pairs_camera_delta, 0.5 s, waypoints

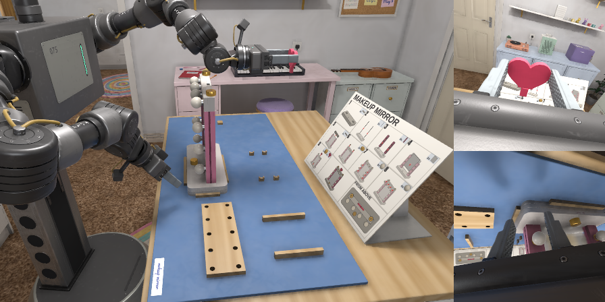R -159 81 888, 46 53 71, -60 -39 69, 44. L 177 -269 863, 99 -6 10, 12 48 -87, 61. Base. Camera 1386, 0 -88 -48

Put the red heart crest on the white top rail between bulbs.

R: position x=+0 y=+0 z=+0 | L: position x=+0 y=+0 z=+0 grip=-10 | base forward=-31 left=+0 turn_left=+0.3
